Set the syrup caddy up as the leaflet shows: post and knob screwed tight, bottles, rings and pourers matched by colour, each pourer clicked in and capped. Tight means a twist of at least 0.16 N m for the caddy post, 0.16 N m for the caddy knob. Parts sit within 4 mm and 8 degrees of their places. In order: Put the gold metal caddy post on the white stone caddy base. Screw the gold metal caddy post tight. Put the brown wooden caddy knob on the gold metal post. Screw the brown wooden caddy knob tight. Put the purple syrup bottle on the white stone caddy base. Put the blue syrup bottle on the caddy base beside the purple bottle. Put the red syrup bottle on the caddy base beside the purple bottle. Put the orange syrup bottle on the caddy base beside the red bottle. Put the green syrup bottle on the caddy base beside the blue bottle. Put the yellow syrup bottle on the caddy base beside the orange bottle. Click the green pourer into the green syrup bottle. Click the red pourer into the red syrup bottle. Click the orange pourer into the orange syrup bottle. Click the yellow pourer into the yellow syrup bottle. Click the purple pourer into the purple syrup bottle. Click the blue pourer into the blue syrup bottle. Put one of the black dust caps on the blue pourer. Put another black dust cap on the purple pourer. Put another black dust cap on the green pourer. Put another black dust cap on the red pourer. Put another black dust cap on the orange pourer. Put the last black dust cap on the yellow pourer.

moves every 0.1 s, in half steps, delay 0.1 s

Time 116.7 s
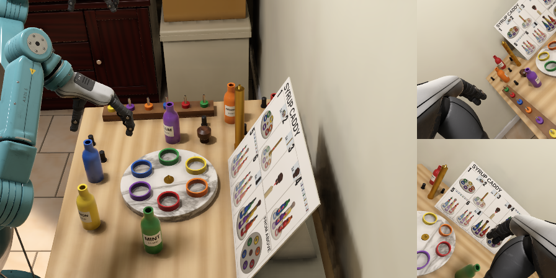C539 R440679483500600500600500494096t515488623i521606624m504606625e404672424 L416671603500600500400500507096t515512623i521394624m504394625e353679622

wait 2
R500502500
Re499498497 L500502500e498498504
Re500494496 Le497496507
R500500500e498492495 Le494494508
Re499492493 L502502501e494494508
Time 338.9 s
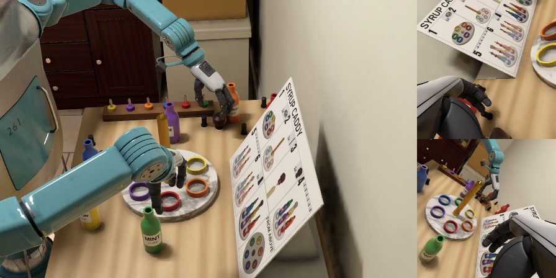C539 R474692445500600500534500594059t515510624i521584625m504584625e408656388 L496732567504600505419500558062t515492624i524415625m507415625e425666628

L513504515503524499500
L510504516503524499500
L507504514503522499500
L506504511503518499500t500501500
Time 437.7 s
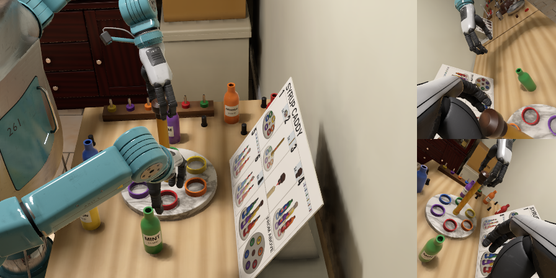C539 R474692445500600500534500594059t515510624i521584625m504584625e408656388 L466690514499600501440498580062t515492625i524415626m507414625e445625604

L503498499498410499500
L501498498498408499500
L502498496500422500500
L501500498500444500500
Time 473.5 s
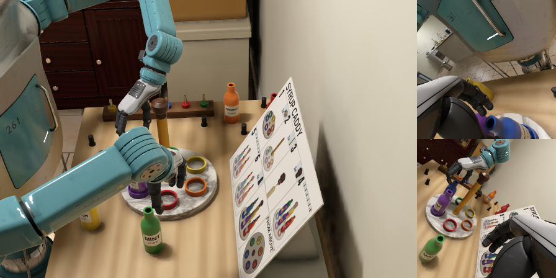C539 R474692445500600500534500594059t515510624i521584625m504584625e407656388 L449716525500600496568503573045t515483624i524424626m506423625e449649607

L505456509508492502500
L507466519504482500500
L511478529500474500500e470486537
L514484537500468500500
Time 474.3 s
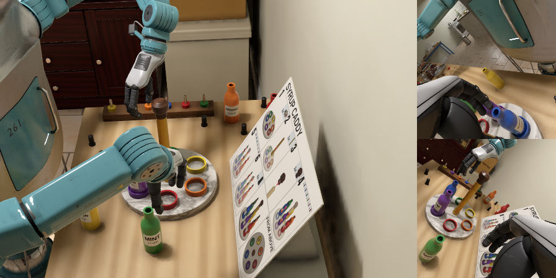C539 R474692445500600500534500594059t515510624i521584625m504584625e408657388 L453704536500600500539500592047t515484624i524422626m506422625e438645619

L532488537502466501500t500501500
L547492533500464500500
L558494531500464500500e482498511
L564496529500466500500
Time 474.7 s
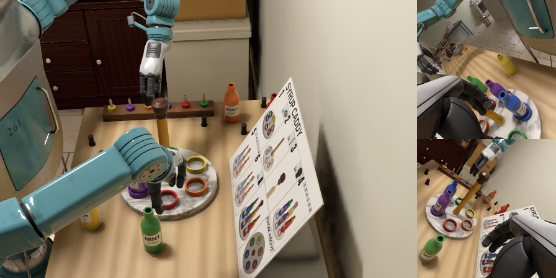C539 R474692445500600500534500594059t515510624i521584625m504584625e408657388 L461702543500600500514500599048t515485624i524422626m506422625e430646626

L566496528500466500500i500499500
L567498527500464500500
L569498527501464498500
L568498529501464498500
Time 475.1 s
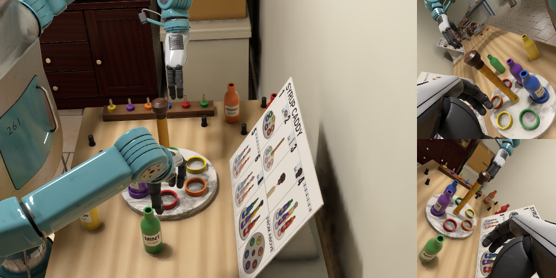C539 R474692445500600500534500594059t515510624i521584625m504584625e408656388 L475701549499600500487500599048t515485624i524421626m506422625e429646626

L567498531501466498500t500501500m500499500
L568500529500466500500
Re502500501 L569502527500464500500e514490489
L574504525501464498500
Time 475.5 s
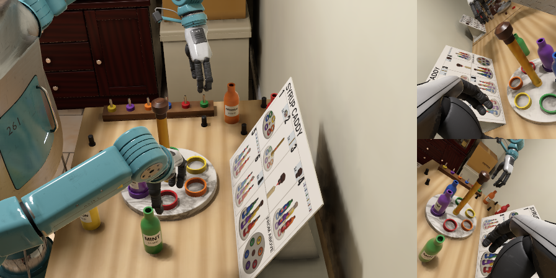C539 R474692445500600500534500594059t515510624i521584625m504584625e408656388 L490701555499600500463500593049t515485624i524421626m507421625e430646625

L578506523501464498500
L581510520501464498500
L586514520501466498500
L588516519501466498500e542492462
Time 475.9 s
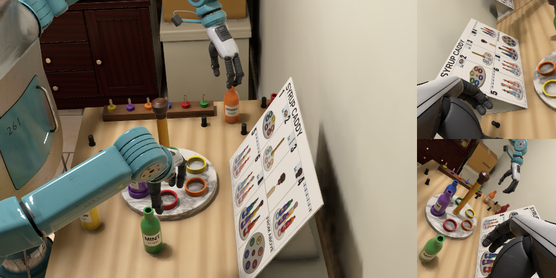C539 R474692445500600500534500594059t515510624i521584625m504584625e408656388 L506703560499600500440500580049t515486624i524421626m507421625e435644621

L590518520500464500500
L589516517501464498500
L585518515501466498500
L577522514501470498500
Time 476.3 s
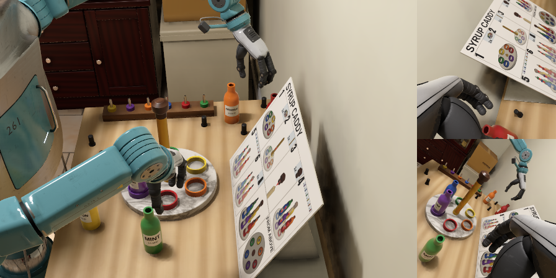C539 R474692445500600500534500594059t515510624i521584625m504584625e408656388 L525706563499600500421499562049t515486624i524421626m507421625e444643612

L563530511501476498500
L542538509
L524540505501496498500
L510534502e509512486
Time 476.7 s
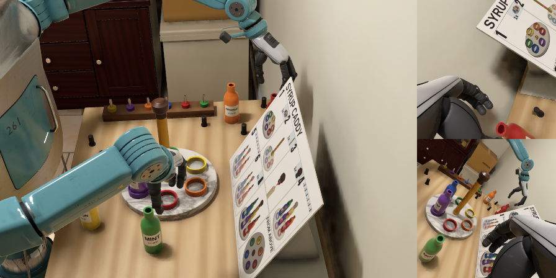C539 R474692445500600500534500594059t515510624i521584625m504584625e408656388 L537713565499600500414499550049t515486624i524421626m507421625e452647603

L504522502
L502510501
hold
hold
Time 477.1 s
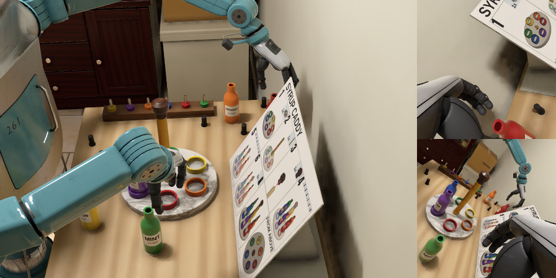C539 R474692445500600500534500594059t515510624i521584625m504584625e407656388 L538717566500600500413500550049t515486624i524421626m507421625e453650601

hold
L500504500t500499500m500501500
L500510500500498500500t500497500i500502500m500503500
L500518500t500495499i500503499
L500524500t500498500i500503500
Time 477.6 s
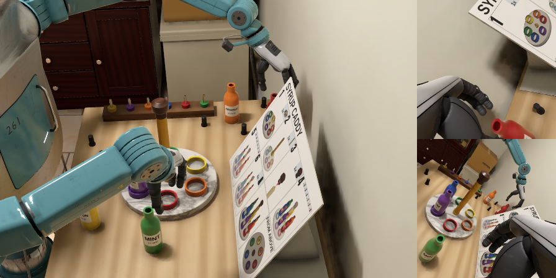C539 R474692445500600500534500594059t515510624i521584625m504584625e408656388 L538718566500600500413500549047t515484624i524422626m506422625e453650601

L500524500t500497500i500502500m500502500
L500522500t500493499i500504500m500504499
L500516500t500499500i500501500m500501500
L500512500
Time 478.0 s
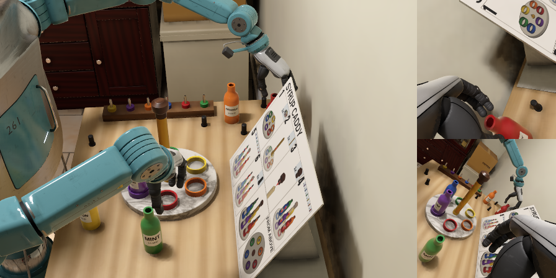C539 R474692445500600500534500594059t515510624i521584625m504584625e408656388 L538723566500600500413500549038t515479624i524426625m506426625e453653600

L501506498
hold
L500500500
Lt500498500i500503500m500503500
Li500502500m500502500
Lt500491499i500505499m500504499
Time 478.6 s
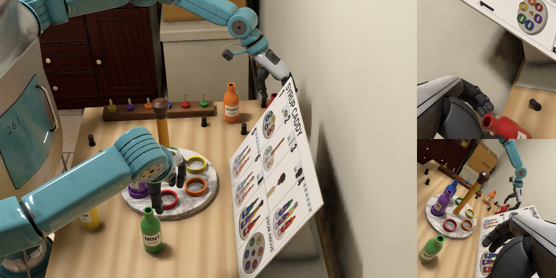C539 R474692445500600500534500594059t515510624i521584625m504584625e408656388 L538724566500600500413500549038t515480624i524427625m506426625e454654600

Lt500499500i500501500m500501500
Lt500495499i500504499m500504499
Lt500501500i500501500m500501500
Lt500497500i500504500m500504500
Lt500498501m500504501
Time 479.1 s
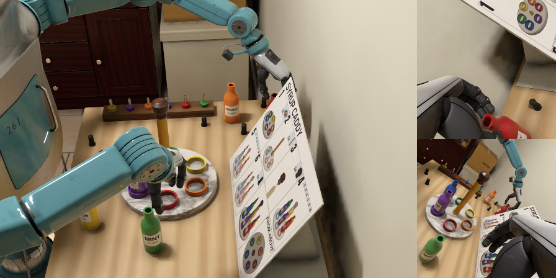C539 R474692445500600500534500594059t515510624i521584625m504584625e408656388 L538724566500600500413500549030t515475624i524431625m506430625e454654600

Li500504501
Lt500497500i500504500m500505500
Lt500496500i500505500m500505500
Lt500495500i500506500m500505500
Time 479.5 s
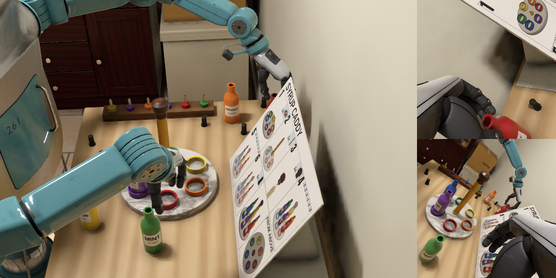C539 R474692445500600500534500594059t515510624i521584625m504584625e408656388 L538724566500600500413500549022t516472624i524435625m506435625e454654600

Li500505500m500505500
Lt500501500i500505500m500501500
Lt500496499i499502499m500503499
Lt501487496i499505498m500505497
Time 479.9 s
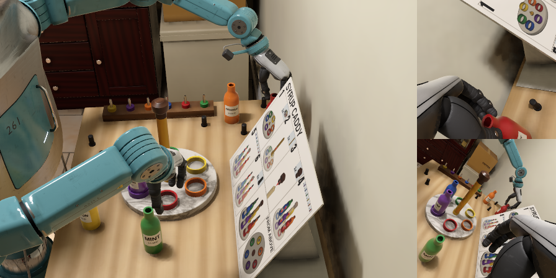C539 R474692445500600500534500594059t515510624i521584625m504584625e408656388 L538724566500600500413500549017t515471625i524440626m506438626e454654600

Lt501481494i499506497m499508496
Lt501485496i499506498m499506497
Lm500507497
hold
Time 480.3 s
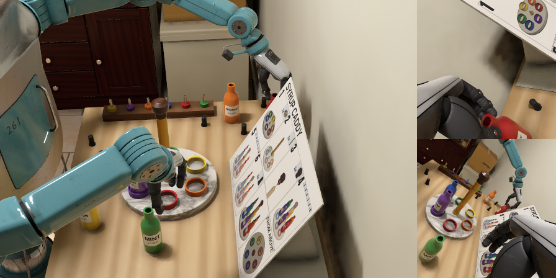C539 R474692445500600500534500594059t515510624i521584625m504584625e408656388 L538724566500600500413500549014t515468624i524440625m506439625e454654600

Lm500508497
hold
hold
L497496501t501485496i499507498
L497492501t501485495
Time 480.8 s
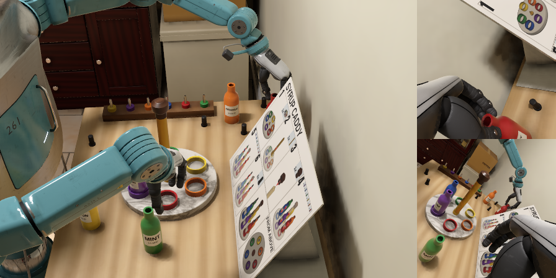C539 R474692445500600500534500594059t515510624i521584625m504584625e408656388 L538724566500600500413500549014t515468624i524440625m506438625e454654600

L497482501m500509496
L496474500t501485495i498508497
L494466499
L491456500t501483495i498509497m499510496
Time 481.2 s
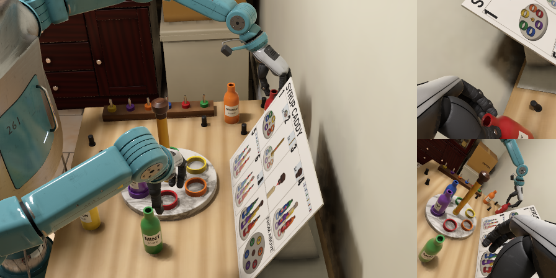C539 R474692445500600500534500594059t515510624i521584625m504584625e408656388 L537720566500600500413500549014t515468624i524440625m507438625e453652601

L487450500t502482494
L481448498e484462519
L467452491
L451456482
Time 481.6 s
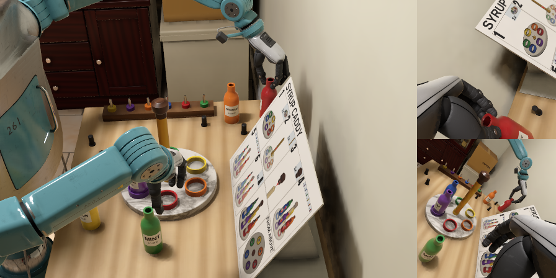C539 R474692445500600500534500594059t515510624i521584625m504584625e408656388 L534710566500600500413500549013t515468624i524440625m506439626e450645605

L437462475e465480541
L427468473
L426470470
L426472466
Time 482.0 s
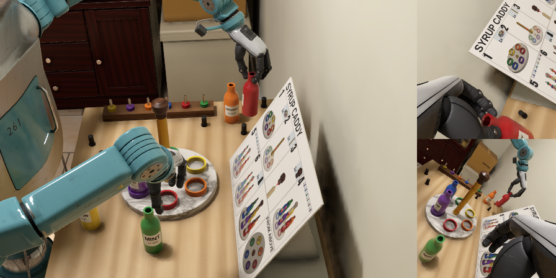C539 R474692445500600500534500594059t515510624i521584625m504584625e408656388 L520702560500600500413500549013t516468624i524440625m506439626e443640613

L428476460e476500524
L433478454501498503500
L443480443
L452480432499498502500
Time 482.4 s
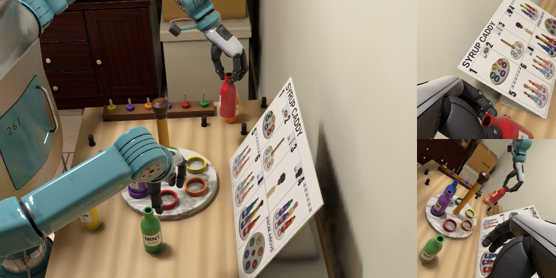C539 R474692445500600500534500594059t515510624i521584625m504584625e408656388 L505697552500600501412500548013t516468624i524440625m506439626e438639618

L460484424
L465488422500496500500
L471492420e533472452
L474492418499496502500
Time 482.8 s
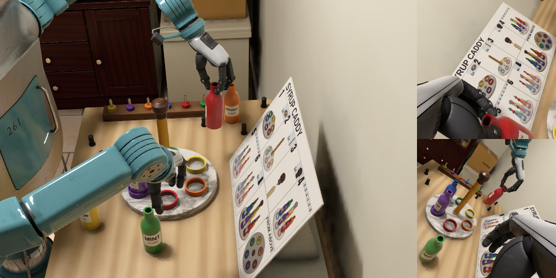C539 R474692445500600500534500594059t515510624i521584625m504584625e408656388 L497694536500600501411500546013t516468624i524440625m506439626e442635613

L474490418499496502500
L476492418500494500500
L477496421500490500500
L478498424498488499500e529480428
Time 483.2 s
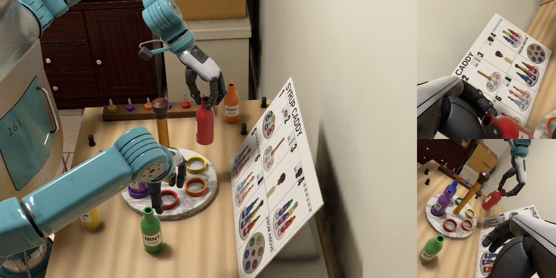C539 R474692445500600500534500594059t515510624i521584625m504584625e408656388 L491693518499600501410499543013t516468624i524440625m506439626e449630600

L480502425498488499500
L479504426500488500500
L472510432501486498500
L462516443502486496500
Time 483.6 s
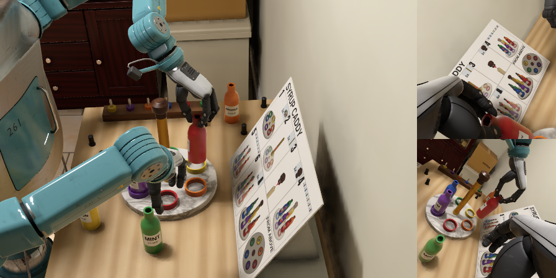C539 R474692445500600500534500594059t515510624i521584625m504584625e408656388 L487694502499600500406499534013t516468624i524440625m506439626e455627584

L451520458502488496500e509492438
L445524470502490496500
L446526479503492495500
L446530484502492496500
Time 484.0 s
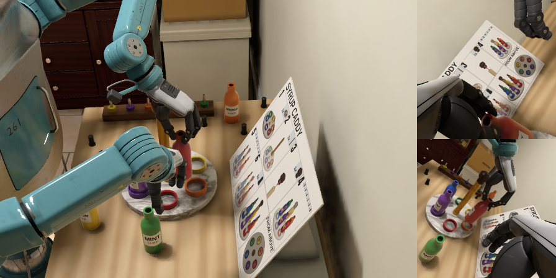C539 R474692445500600500534500594059t515510624i521584625m504584625e408656388 L476698494502600502403502526013t516468624i524440625m506439625e458626571

L456532491502494496500
L465536495501496498500
L478536499
L488534501502498501500e504514482
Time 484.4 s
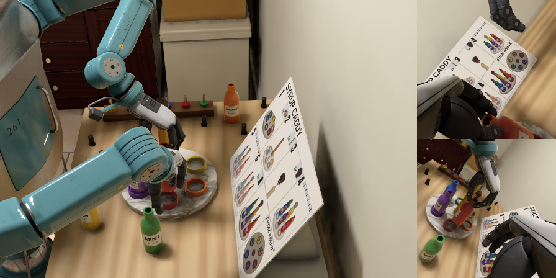C539 R474692445500600500534500594059t515510624i521584625m504584625e408656388 L468706492504600503402504522013t516468624i524440625m506439625e459629562

L494530504
L497526503
L497520501
L499512502
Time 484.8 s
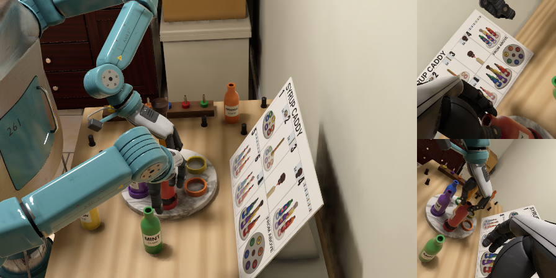C539 R474692445500600500534500594059t515510624i521584625m504584625e408656388 L466712493504600504402503521013t516468624i524440625m506439625e460632560

L500504500
hold
hold
hold
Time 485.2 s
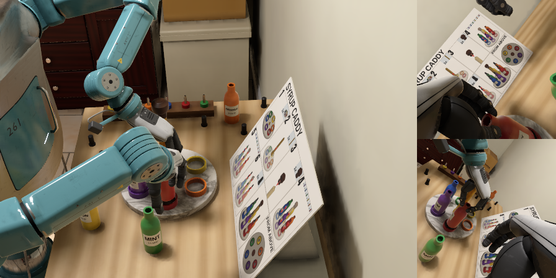C539 R474692445500600500534500594059t515510624i521584625m504584625e408656388 L466713493504600504402503521013t516468624i524440625m506439625e460633560

L500502500
L499504502
L499508502
L499510502
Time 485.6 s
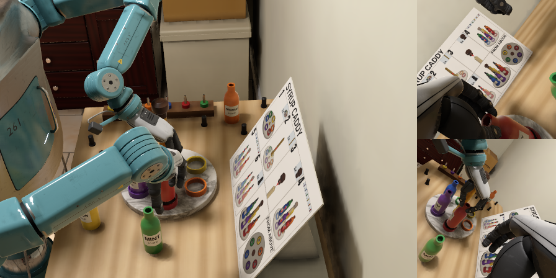C539 R474692445500600500534500594059t515510624i521584625m504584625e408656388 L466714493504600504402503521013t516468624i524440625m506439625e460634559

L500510500
L500510500
L500512500t501482494i498510497
L500512500
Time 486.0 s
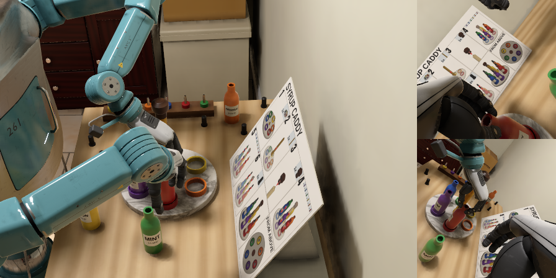C539 R474692445500600500534500594059t515510624i521584625m504584625e408656388 L466716493504600504402503521013t516468624i524440625m506439625e461635559

L500510500
L500510500
L500510500
L500508500
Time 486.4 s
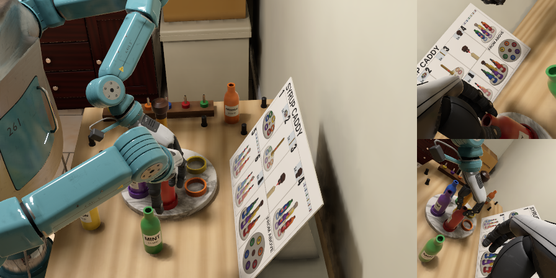C539 R474692445500600500534500594059t515510624i521584625m504584625e408656388 L466719493504600504402503521013t515468624i524441626m506439626e461637559

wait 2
Lt501487496i498507498m500508497
Lt500495499i499502499m500503499
Lt500501500i500499500m500499500
Lt500501500i500499500
Lt500501500i500498500m500498500
Lt500502500i500498500m500497500
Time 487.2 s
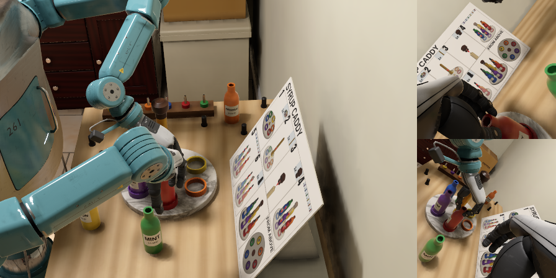C539 R474692445500600500534500594059t515510624i521584625m504584625e408656388 L466719493504600504402503521017t515470624i524439626m506437626e461638558

Lt500505500i500492500m500494500
Lt500512500i500488500m500489500
Lt500512500i500487500m500489500
Lt500508500
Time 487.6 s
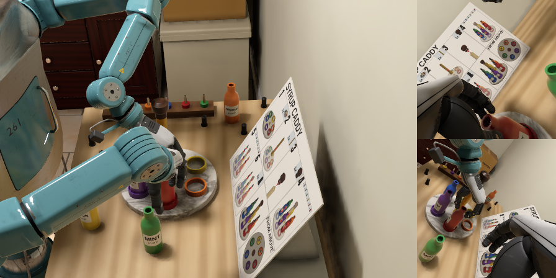C539 R474692445500600500534500594059t515510624i521584625m504584625e408656388 L466719493504600504402503521033t515478625i524430626m506429626e461638558

Lt500503500
hold
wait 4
L500494500
L502486501m500499500e497486503
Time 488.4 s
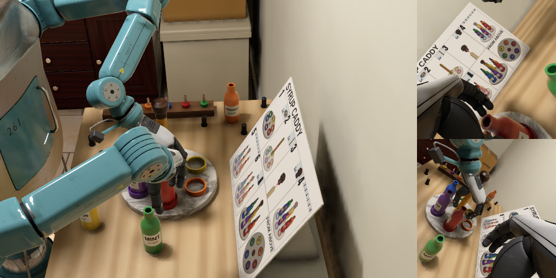C539 R474692445500600500534500594059t515510624i521584625m504584625e408656388 L466719493504600504402503521044t515483625i524424626m506424626e461638558

L501472503497500503500
L499460502496500505500t500501500i500499500
L502450501497500505500
L513442501497504505500e488462530
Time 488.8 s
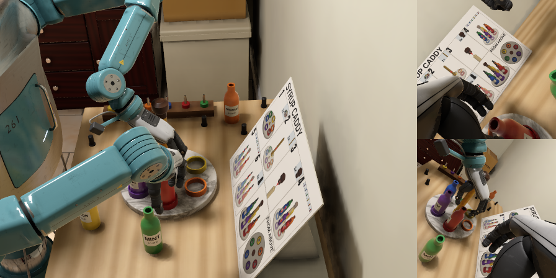C539 R474692445500600500534500594059t515510624i521584625m504584625e407655388 L466714493503600502402502521045t515483625i524423626m506423626e460634561

L531438505497510505500
L551438513498518504500
L567438518499524502500
L572444525500528500500
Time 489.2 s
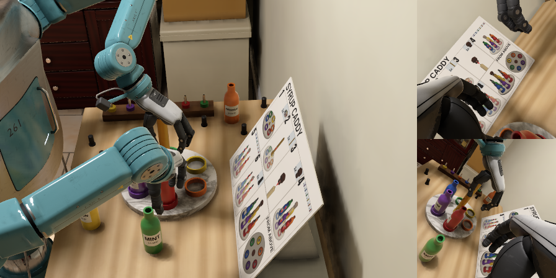C539 R474692445500600500534500594059t515510624i521584625m504584625e408656388 L474699495499600501405499530046t515484625i524423626m506423626e457626574

L568454538500530500500e482492571
L560464556498532499500m500499500
L542480577499534497500
L528496592501536498500t500501500i500499500
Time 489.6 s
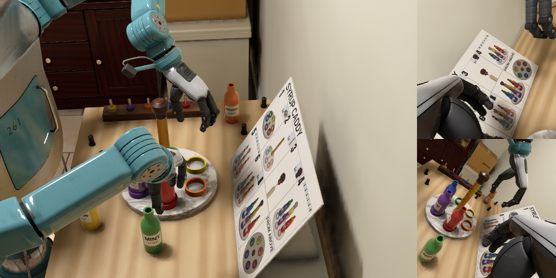C539 R474692445500600500534500594059t515510624i521584625m504584625e408656388 L486691502499600500412499548046t515484625i524423626m506423626e455626586

L521504598500536500500
L519506601500534500500m500499500e454530589
L519506601502534501500t500501500
L523508599502536501500i500499500
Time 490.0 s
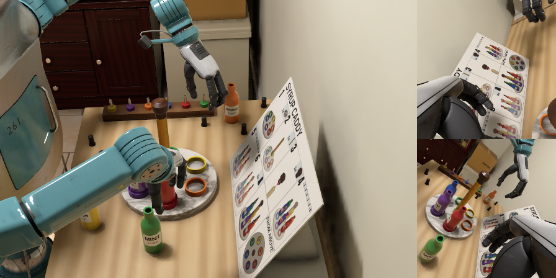C539 R474692445500600500534500594059t515510624i521584625m504584625e407656388 L492691526500600500429500571048t515484625i524422626m506422626e444634610

L525514598500534500500
L528516597500534500500
L526520596503532499500
L525524593503530499500
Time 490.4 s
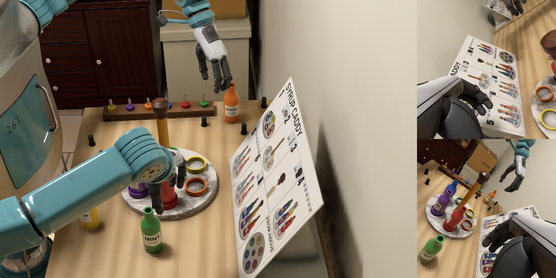C539 R474692445500600500534500594059t515510624i521584625m504584625e407656388 L497693544499600500446500584049t515485625i524421626m506421626e438640618

L525528593500528500500
L527532594500528500500
L531536591503526499500e506514496
L530538582503524499500
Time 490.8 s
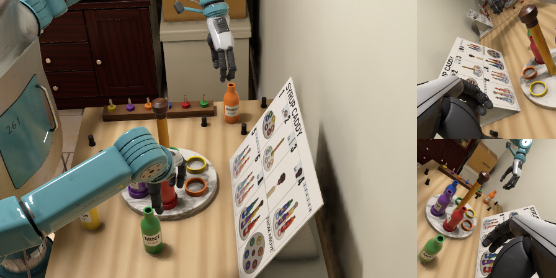C539 R474692445500600500534500594059t515510624i521584625m504584625e407656388 L503699564499600500465500594049t515485625i524421626m506421626e436647621

L523544564501518498500
L517554545500512500500
L512554527502506501500
L507548514
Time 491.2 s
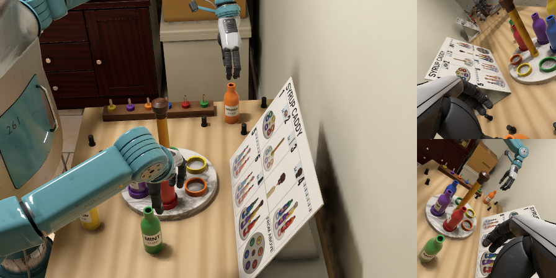C539 R474692445500600500534500594059t515510624i521584625m504584625e407656388 L508708578500600500478500598049t515485625i524421626m506421626e439650619

L502534505
L501520503501500498500
L500510500
hold
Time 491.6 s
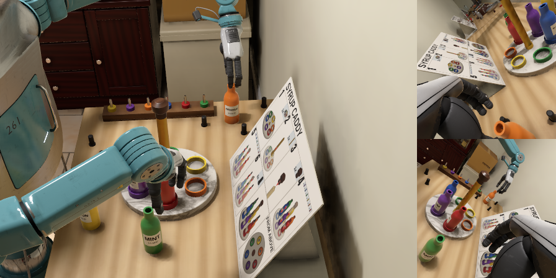C539 R474692445500600500534500594059t515510624i521584625m504584625e407656388 L509716580500600500479499598049t515485625i524421626m506421626e440653618

L500500500
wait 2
L500504500
L500512500t500499500i500501500m500501500
L499520502t501495499i499503499m500503499
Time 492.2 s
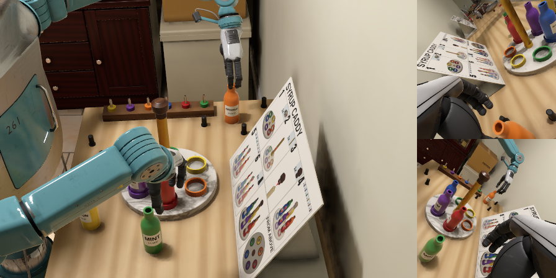C539 R474692445500600500534500594059t515510624i521584625m504584625e407656388 L509717580500600501479499598049t515485625i524421626m506421626e440654618

L501526503500502500500t500497500i500503500
L502526501t500496500i500502500
L503522499t500492499i500504500m500504499e507502494
L501518498t500499500i500501500m500501500
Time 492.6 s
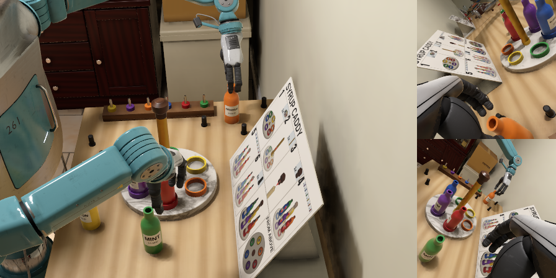C539 R474692445500600500534500594059t515510624i521584625m504584625e407656388 L509722581500600501480499598043t515481624i524424625m506424625e441656617

L500512500t500502500
L500506500
hold
hold
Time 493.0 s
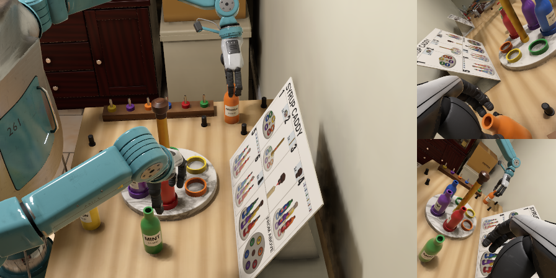C539 R474692445500600500534500594059t515510624i521584625m504584625e408656388 L509724581500600501480499598040t515480624i524425625m506425625e442656616

Lt500498500i500503500m500502500
Li500501500m500501500
Lt501491499i499504499m500503499
Lt501500500i500501500m500499500
Lt500494499i500504500m500503500
